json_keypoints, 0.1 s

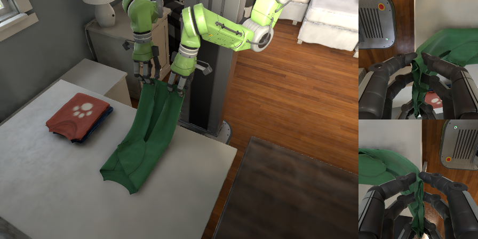R 320 -60 931, 16 15 -98, -99 -3 -17, 0, tips 18 -8 144, 18 7 145, -18 9 145, -18 -7 144. L 317 60 931, 17 -14 -98, 98 2 17, 0, tips 18 8 145, 18 -8 145, -18 -10 145, -18 7 144. Base. Camera 847 356 1490, -57 -31 -76, -48 88 0
{"right": {"points": [300.7, -78.2, 1048.2, 330.3, -60.2, 932.8, 310.6, -60.7, 929.4], "thumb": [18.0, -8.0, 144.4], "index": [18.4, 7.4, 144.5], "middle": [-18.4, 9.1, 145.2], "ring": [-18.4, -7.4, 144.3]}, "left": {"points": [296.0, 76.6, 1047.7, 326.8, 60.5, 932.4, 306.9, 60.1, 929.0], "thumb": [18.1, 8.1, 145.2], "index": [18.4, -8.1, 144.7], "middle": [-18.4, -9.9, 145.3], "ring": [-18.4, 7.2, 144.0]}, "base": [0.0, 0.0, 0.000]}

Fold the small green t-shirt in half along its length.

{"right": {"points": [309.7, -78.0, 1074.8, 332.4, -60.2, 957.8, 312.6, -60.7, 955.6], "thumb": [18.2, 11.8, 133.0], "index": [18.4, -21.8, 126.6], "middle": [-18.4, -21.0, 126.9], "ring": [-18.4, 21.5, 126.7]}, "left": {"points": [306.2, 76.5, 1074.5, 328.7, 60.6, 957.3, 308.8, 60.1, 955.2], "thumb": [18.1, -12.9, 133.6], "index": [18.4, 21.5, 126.7], "middle": [-18.4, 21.0, 126.2], "ring": [-18.4, -21.5, 126.9]}, "base": [0.0, -0.1, 0.000]}
